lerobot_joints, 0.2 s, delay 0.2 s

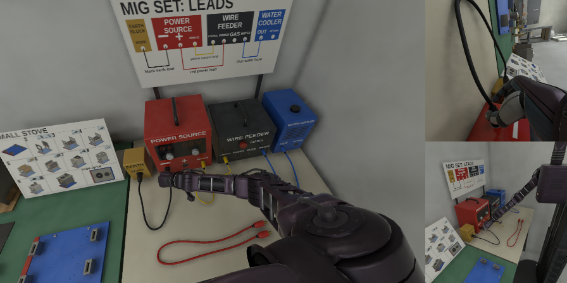R joints 33 22 -69 70 7 -19 -15, 542 -29 54, 65 -17 -74, 25 97 1, 11, tips 13 23 104, 14 57 105, 5 37 53, -9 36 48, -18 35 43. Torso joints 891. Base. Head -27 50. Camera 118 -37 758, 57 -29 -77, -45 -89 0
{"j1.pos": 32.6, "j2.pos": 22.4, "j3.pos": -68.8, "j4.pos": 70.3, "j5.pos": 6.8, "j6.pos": -19.0, "j7.pos": -14.8, "grip.pos": 14, "thumb_x.pos": 13.4, "thumb_y.pos": 23.1, "thumb_z.pos": 104.0, "index_x.pos": 13.9, "index_y.pos": 56.8, "index_z.pos": 105.0, "middle_x.pos": 5.4, "middle_y.pos": 37.3, "middle_z.pos": 52.8, "ring_x.pos": -8.6, "ring_y.pos": 35.8, "ring_z.pos": 47.5, "little_x.pos": -18.2, "little_y.pos": 34.8, "little_z.pos": 43.3, "t1.pos": 891.2, "forward.pos": 0.0, "left.pos": 0.0, "turn_left.pos": 0.0, "pan.pos": -27.0, "tilt.pos": 50.0}

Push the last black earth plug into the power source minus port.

{"j1.pos": 32.5, "j2.pos": 22.5, "j3.pos": -68.8, "j4.pos": 70.5, "j5.pos": 6.8, "j6.pos": -19.1, "j7.pos": -14.8, "grip.pos": 12, "thumb_x.pos": 12.9, "thumb_y.pos": 25.9, "thumb_z.pos": 104.0, "index_x.pos": 13.2, "index_y.pos": 54.0, "index_z.pos": 105.0, "middle_x.pos": 5.5, "middle_y.pos": 37.1, "middle_z.pos": 62.4, "ring_x.pos": -8.6, "ring_y.pos": 33.9, "ring_z.pos": 55.3, "little_x.pos": -17.4, "little_y.pos": 32.9, "little_z.pos": 50.5, "t1.pos": 891.2, "forward.pos": -0.2, "left.pos": 0.1, "turn_left.pos": 0.0, "pan.pos": -26.9, "tilt.pos": 50.0}
